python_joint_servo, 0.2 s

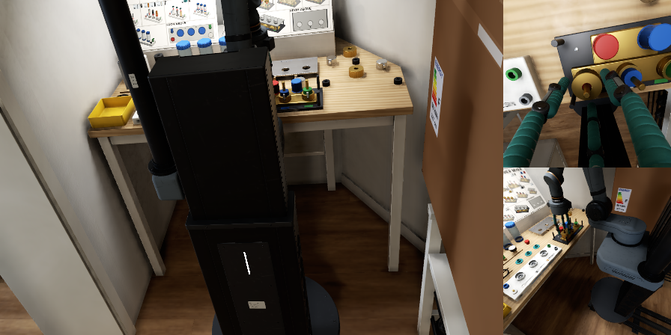R joints 1 -1 9 138 -10 38 137, 455 -1 896, 0 0 -100, 55 -84 0, 59. Torso joints 712. Base. Camera -930 -234 1632, 78 18 -60, 11 -98 -15
arm.servo_j([0.016, -0.023, 0.158, 2.405, -0.174, 0.669, 2.397])
arm.gripper.move(0.059)
torso.move(0.712)
base.move(0.000, 0.000, 0.000)

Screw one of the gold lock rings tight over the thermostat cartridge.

arm.servo_j([0.089, -0.141, 0.149, 2.391, -0.179, 0.696, 1.970])
